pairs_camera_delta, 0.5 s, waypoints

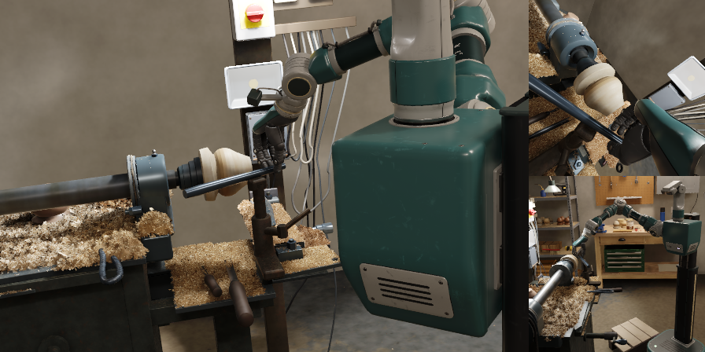R 15 -22 1512, 9 96 27, -59 -17 79, 17, tips 14 29 124, 21 61 125, 4 62 125, -13 61 121, -28 59 109. Camera 1459, -9 -96 -27

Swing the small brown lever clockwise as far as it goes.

position x=+22 y=-32 z=-27 rotation rx=+1.3 ry=+4.0 rz=+1.5 grip=+18 thumb thumb_x=+1 thumb_y=-8 thumb_z=+0 index index_x=+0 index_y=+10 index_z=+0 middle middle_x=+0 middle_y=+10 middle_z=+0 ring ring_x=+0 ring_y=+11 ring_z=+0 little little_x=+0 little_y=+14 little_z=+0
